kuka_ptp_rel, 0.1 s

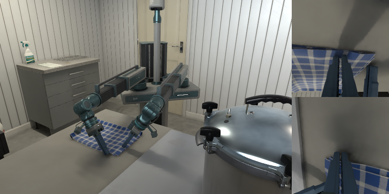R joints 32 128 128 33 -83 -167, 700 -430 17, 39 39 -83, -62 -56 -55, 3. L joints -30 183 184 34 -87 -85, 658 -339 19, -23 -51 -83, 91 -42 0, 4. Torso joints 487. Camera 1536 -402 597, -92 18 -35, 20 98 -1

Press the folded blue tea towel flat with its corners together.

R: PTP_REL {A1 -0.12, A2 -1.0, A3 -1.0, A4 -0.02, A5 0.06, A6 0.10}
R: GRIP(7.1)
L: GRIP(7.1)
